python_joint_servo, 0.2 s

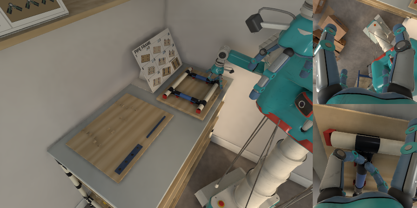R joints -44 11 60 118 45 -98 -46, -40 -598 851, 3 -7 -100, 99 -12 4, 6, tips 0 -10 110, 91 0 113, 0 9 110, -91 0 113. L joints 132 19 -76 41 -57 115 -31, 417 -18 1390, 0 0 -100, 0 -100 0, 126, tips 0 73 123, 73 0 123, 0 -73 123, -73 0 123. Torso joints 523. Base. Camera 770 129 1616, -33 -64 -70, -89 45 0
right.servo_j([-0.774, 0.197, 1.053, 2.065, 0.779, -1.713, -0.804])
right.gripper.move(0.006)
right.move_thumb(0.000, -0.010, 0.110)
right.move_index(0.091, 0.000, 0.113)
right.move_middle(0.000, 0.009, 0.110)
right.move_ring(-0.091, 0.000, 0.113)
left.servo_j([2.304, 0.323, -1.326, 0.721, -0.989, 2.002, -0.536])
left.gripper.move(0.126)
left.move_thumb(0.000, 0.073, 0.123)
left.move_index(0.073, 0.000, 0.123)
left.move_middle(0.000, -0.073, 0.123)
left.move_ring(-0.073, 0.000, 0.123)
torso.move(0.523)
base.move(0.000, 0.000, 0.000)

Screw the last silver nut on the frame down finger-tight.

right.servo_j([-0.863, 0.256, 0.973, 2.061, 0.851, -1.629, -1.232])
right.gripper.move(0.016)
right.move_thumb(0.000, -0.014, 0.111)
right.move_index(0.096, 0.000, 0.109)
right.move_middle(0.000, 0.014, 0.111)
right.move_ring(-0.097, 0.000, 0.108)
left.servo_j([2.304, 0.322, -1.327, 0.720, -0.990, 2.002, -0.536])
